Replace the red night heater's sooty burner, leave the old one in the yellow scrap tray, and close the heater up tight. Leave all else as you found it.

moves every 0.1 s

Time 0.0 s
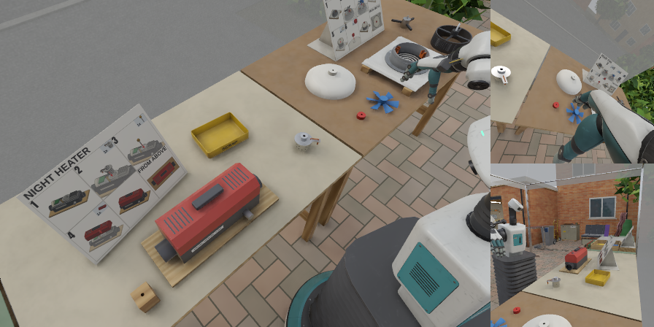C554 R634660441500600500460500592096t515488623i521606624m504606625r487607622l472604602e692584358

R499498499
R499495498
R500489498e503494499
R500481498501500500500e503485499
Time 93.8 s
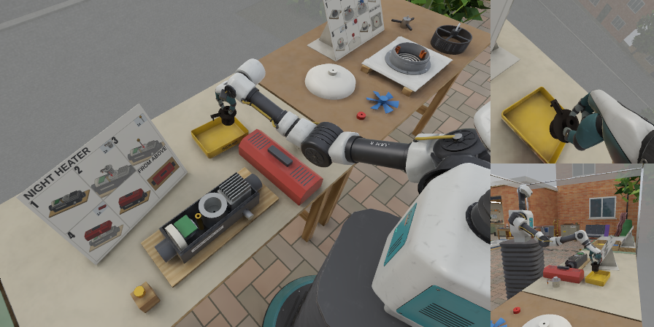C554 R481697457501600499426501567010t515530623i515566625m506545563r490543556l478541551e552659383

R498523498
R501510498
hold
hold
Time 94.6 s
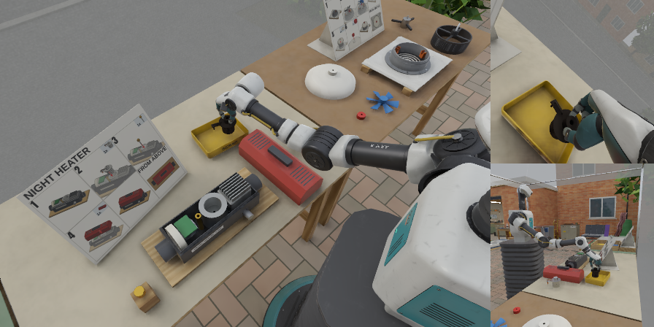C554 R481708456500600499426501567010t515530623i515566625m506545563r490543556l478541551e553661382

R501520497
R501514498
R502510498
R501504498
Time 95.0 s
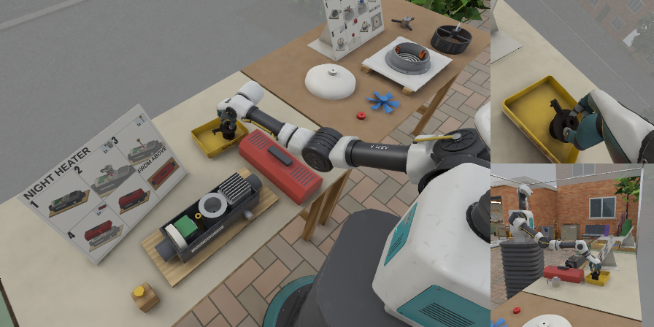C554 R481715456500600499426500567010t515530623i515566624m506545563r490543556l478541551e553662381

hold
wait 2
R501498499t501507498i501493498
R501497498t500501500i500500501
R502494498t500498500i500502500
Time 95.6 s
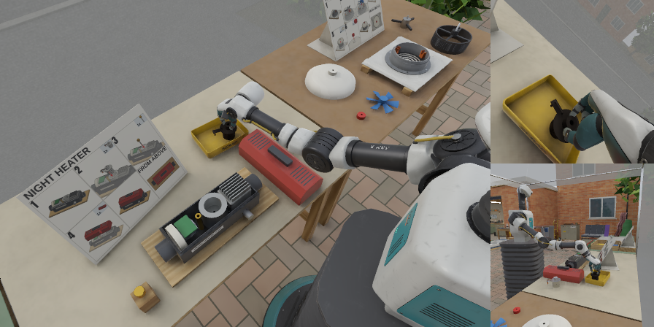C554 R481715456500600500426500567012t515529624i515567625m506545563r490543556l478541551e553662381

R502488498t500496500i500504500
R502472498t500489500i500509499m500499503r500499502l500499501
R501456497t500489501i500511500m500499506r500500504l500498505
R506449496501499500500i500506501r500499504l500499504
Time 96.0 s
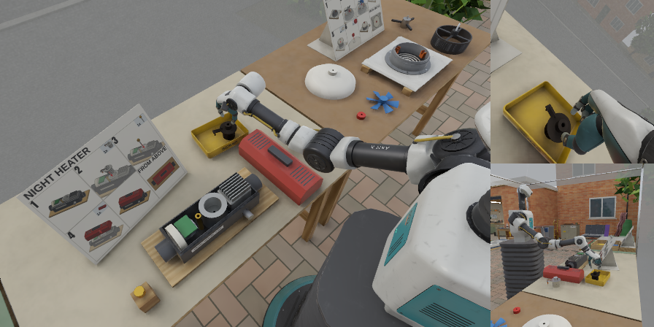C554 R482702455500600500426500567027t515519624i515577625m506544567r490543559l478540554e554663381

R513456495500496500500m500500506r500497504l500499503
R525471493500486500500m500500505r500497504l500500502
R535483493500475500500m500499505r500499505
R546496492499467499500l501500502
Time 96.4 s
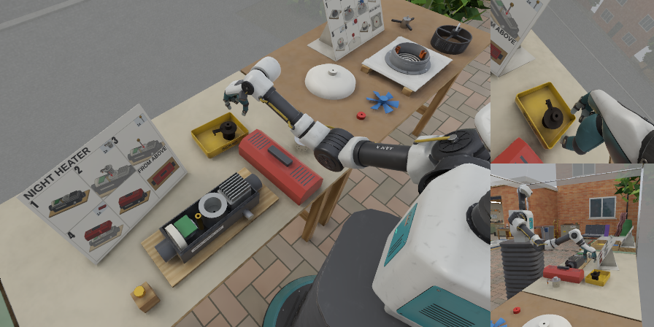C554 R492692453500600501412499548029t515517624i515577626m506544573r490540564l478540556e563667385

R552501492499464500500r500500502
R557502489499464500500r500500501l500500502
R559500487499464500500l500500502
R559499485499464500500
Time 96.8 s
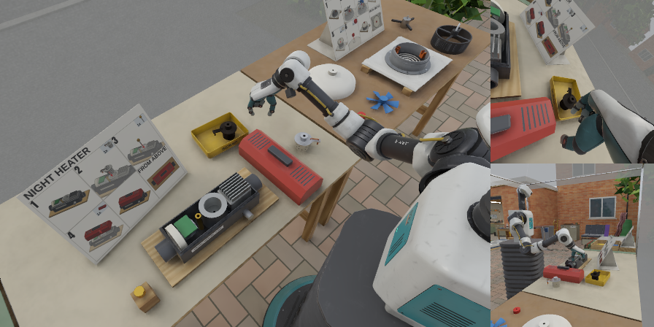C554 R512693449500600501400500506028t515517624i515577626m506543574r490540566l478539558e588670395

R557499486499464500500
R557500487499463500500
R555500488499464500500
R553502488499465500500
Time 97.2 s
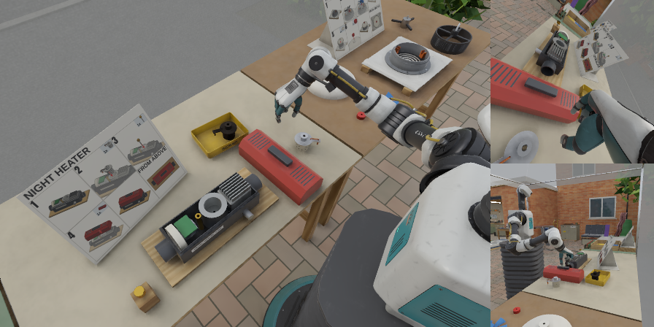C554 R538694444500600501413501451028t515517624i515577626m506543574r490540566l479539559e611661403

R550503489499466500500
R539505492498472500500
R526508495498480500500
R516521497499489500500
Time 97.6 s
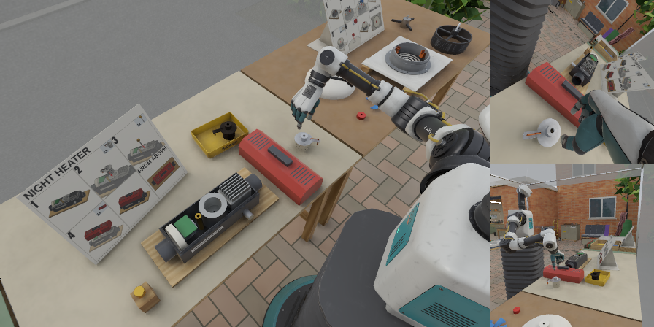C554 R552697441499600500435499424028t515517624i515577626m506543574r490540566l479539559e619656405

R511532497
R506531498500499499500
R502522498
R499510499
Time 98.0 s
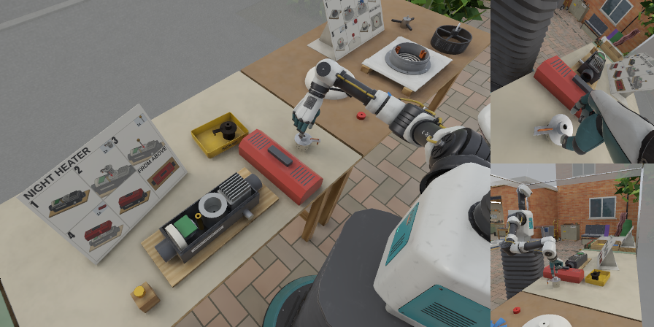C554 R554709441500600499437500422028t515517624i515577626m506543574r490540566l479539559e618660402

hold
hold
hold
R498506500t500504500i500496500
R496514501500501501500t501505499i501494499
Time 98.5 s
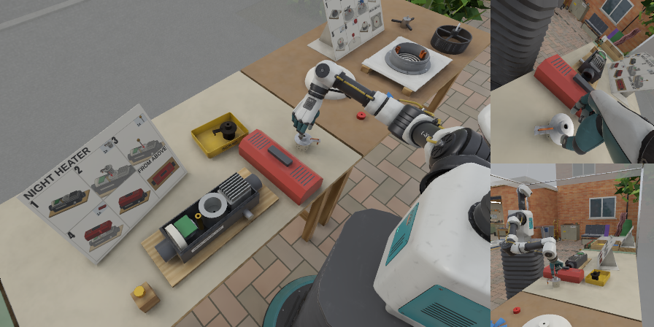C554 R553710441500600500437500422027t515517625i515576626m506543574r490540566l479539559e617661402

R496516500t500503500i500496500
R498511500t500506499i500494499r500500499
R499506499t500499500i499500500r499500500
Rt500499500i500501500
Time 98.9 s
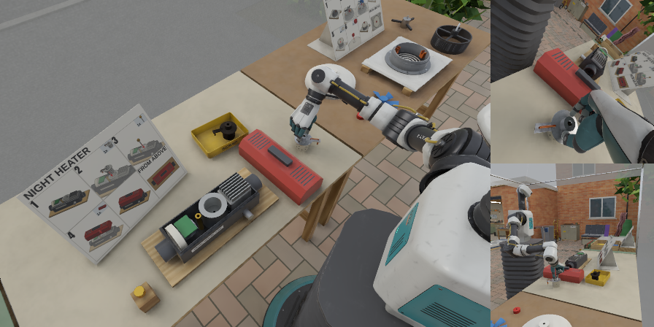C554 R552716441499600499436499423019t515523624i515570625m506543574r490540566l479539559e614664400

Rr500500501
Rt500504500i500496500
hold
hold
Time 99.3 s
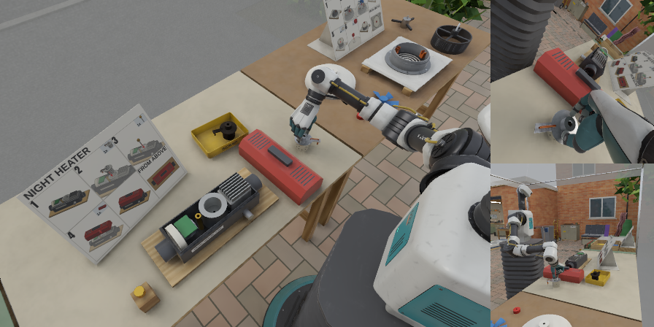C554 R552716441499600500436499423018t515524624i515569625m506543574r490540566l479539559e614664400

Rt500504500i500496500
Rt500498500i500496500
Rt500498500i500496500
Ri500495500
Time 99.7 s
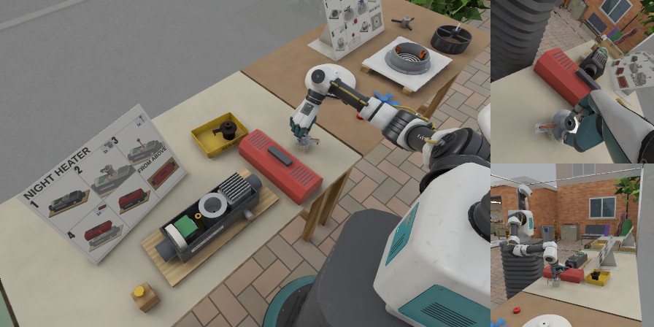C554 R552716441499600500436499423016t515523624i515565625m506543574r490540566l479539559e614664400

Ri500495500
Rt500501500i500499500
Rt501506499i501496498m500500499r500500499
Rt501513497i502490496m500500497r500500497l500500498
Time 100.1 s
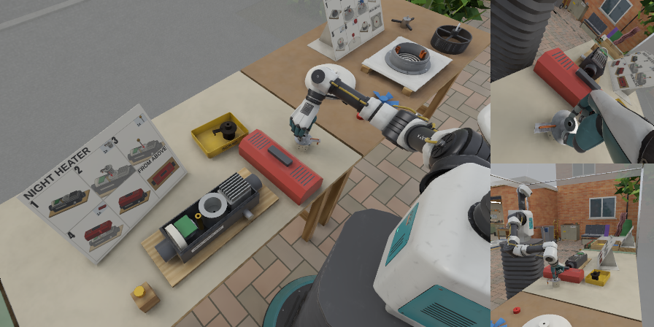C554 R552716441499600500436499423014t515524624i516562625m506543573r490540566l479539559e614664400

Rt501517496i502485494l501500497
Rm500500497r500500497
Rm500500497r500500497l501501498
Rm500500497r500500497l500500498
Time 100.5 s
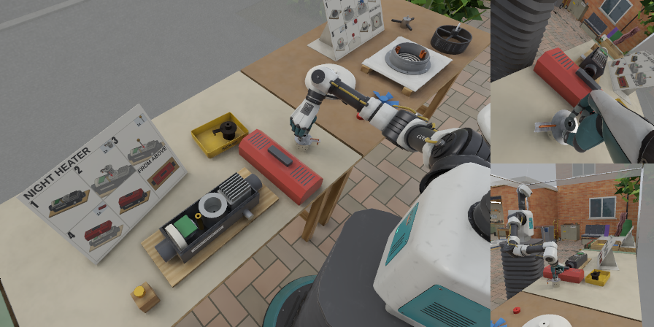C554 R552716441499600500436499423012t515525624i516561624m507543569r490540562l479540556e614664400

Rm500500497r500500497l500500498
Rm500500497r500500497l500500498
R500497498
R500492497m500500497r500501497l500501498
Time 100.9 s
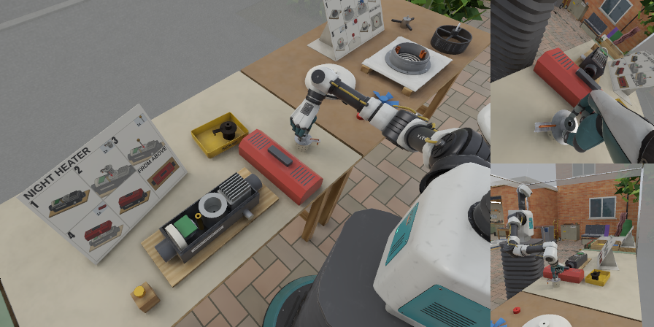C554 R552716441499600500436499423012t515525624i516561624m507544566r490540559l479540554e614664400

R501485497
R502472497
R503459498t502516496m500501498r500501499l500501499
R503450499
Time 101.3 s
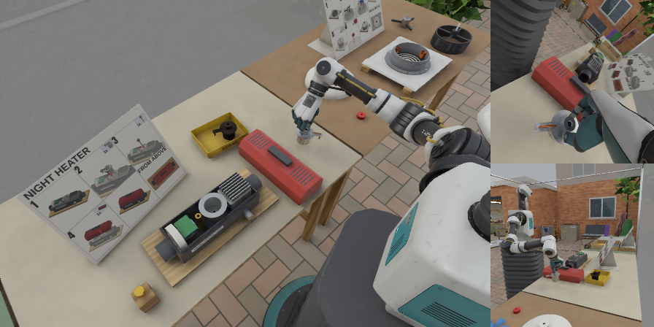C554 R553704441499600500436500423012t515526624i516561624m507544563r490541557l478541552e618660403

R503450499
R501452498i502486496r499501499l500500499
R500456497
R500468498
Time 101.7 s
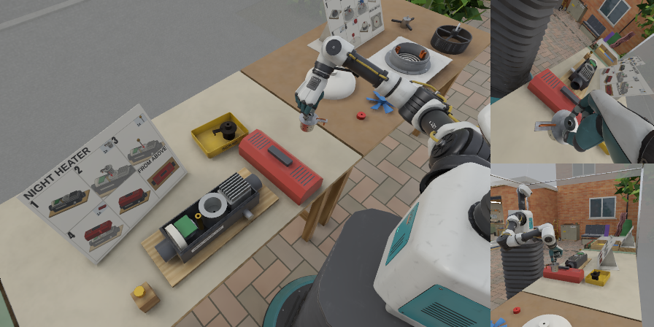C554 R553686440499600500436500423012t515526624i515562625m507545563r490542556l478542551e623650407

R500480499
R500489500
hold
hold
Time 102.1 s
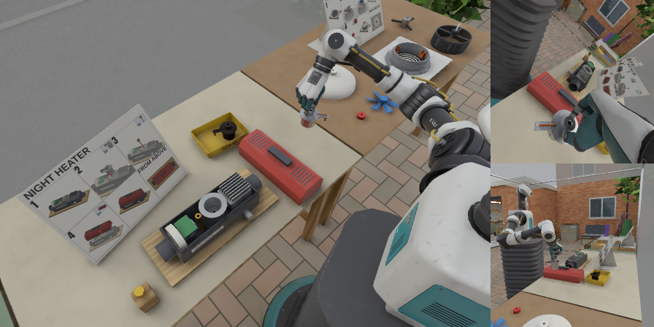C554 R553683441499600500436499423012t515526624i515562625m507545563r490542556l478542551e623648408

R500498498
hold
hold
B500502501
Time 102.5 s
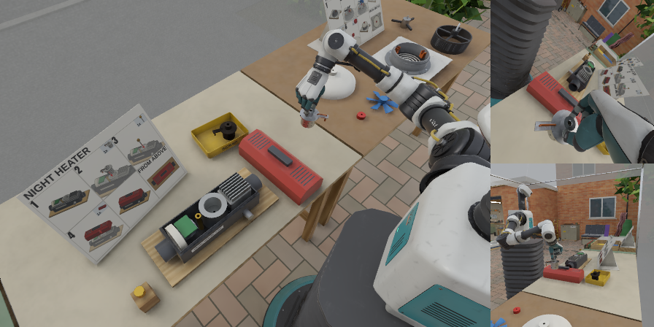C554 R553683441499600500436499423012t515526624i515562625m507545563r490542556l478542551e623648408

B499510502
B498521504
Rt500515496i503485494r500501500 B497533507
B496543509
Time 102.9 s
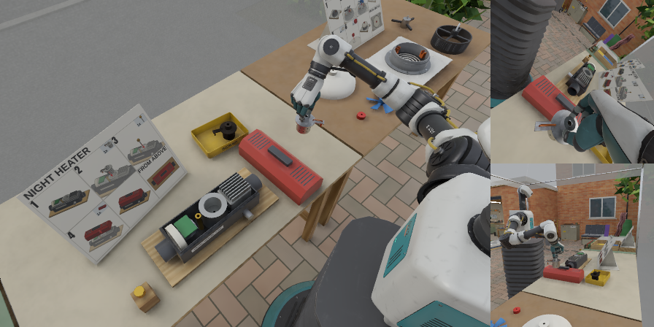C554 R547683432499600499437499422012t515526624i516562625m507545563r490542556l478542551e618648402

B496552511
B495560513
B494565514
B493567514
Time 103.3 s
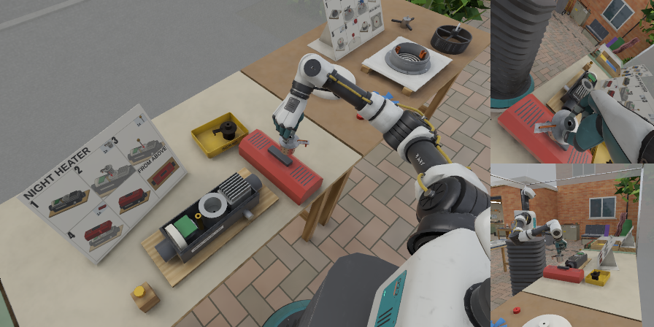C554 R531683407500600500440499420012t515526624i516562625m507545563r490543556l478542551e604648381

B494569514
B494569515
B494568515
B494562514
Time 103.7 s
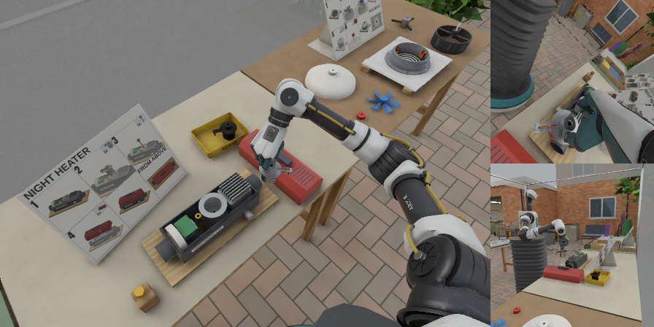C554 R515683379500600500444499417012t515526624i516562625m507545563r490543556l478542551e589648357

B495555512
B495548510
B496539508
B497528506
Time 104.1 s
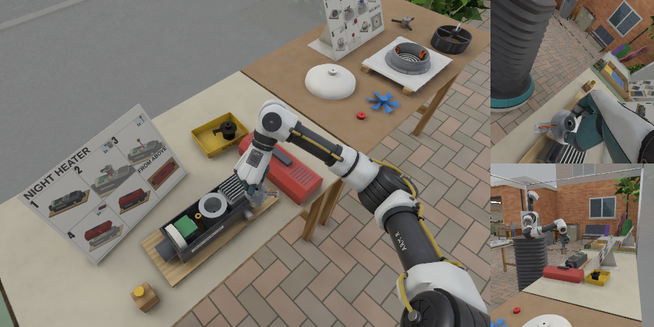C554 R505683361499600500446499416012t515526624i516562625m507545563r490543556l478542551e578648338

Rt502515496i501486495 B499517504
hold
hold
hold
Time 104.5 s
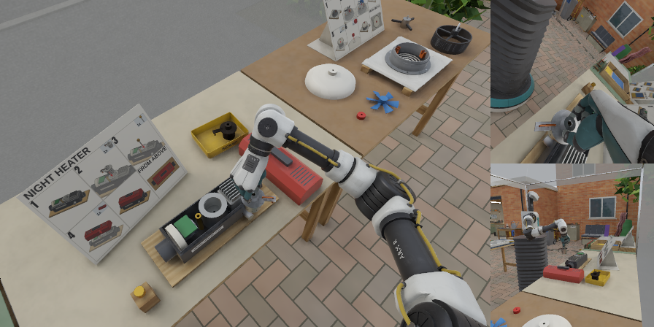C554 R503683359499600499446499416012t515526624i515562625m507545563r490543556l478542551e576648334

hold
hold
hold
hold
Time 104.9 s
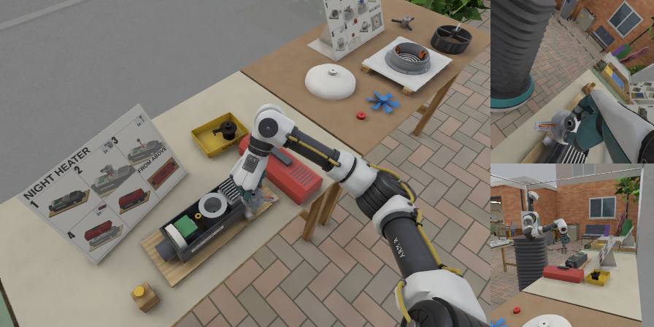C554 R503683358499600500446499416012t515526624i515562625m507545563r490543556l478542551e576648335

hold
hold
hold
R495497499500511500500
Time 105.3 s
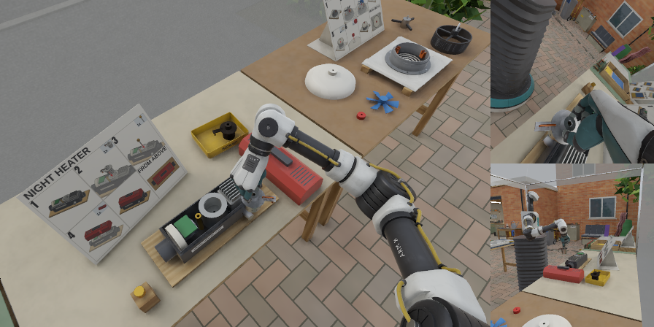C554 R503683358499600499445499416012t515526624i515562625m507545563r490543556l478542551e576648335

R488497499500522500500
R484497500500531500500
R481497500500535500500
R479497501500538500500
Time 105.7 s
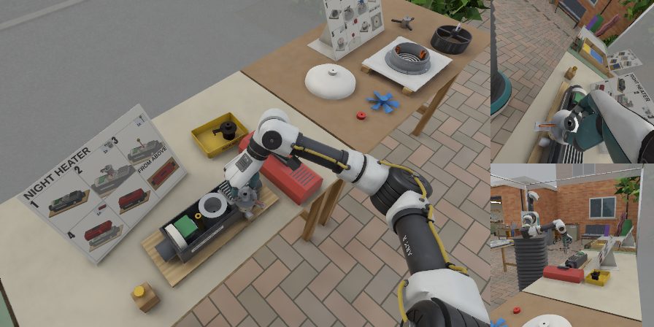C554 R496683359500600499415500448012t515526624i515562625m507545563r490543556l478542551e583643335

R478497501501539501500
R478498502501539501500
R479498502501538500500
R478498502500539500500
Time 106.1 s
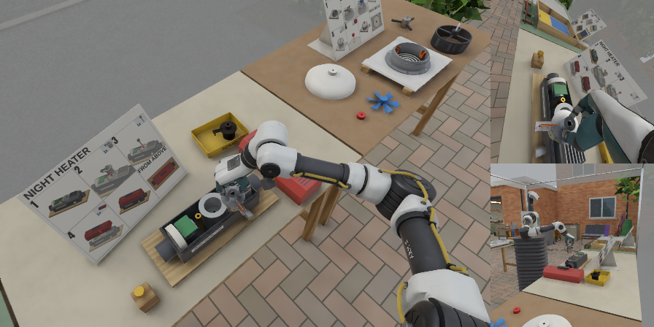C554 R488683360500600500400500499012t515526624i515562625m507545563r490543556l478542551e586646333

R478497502500539501500
R479497501501539501500
R481498501501539500500
R483498501501539499500
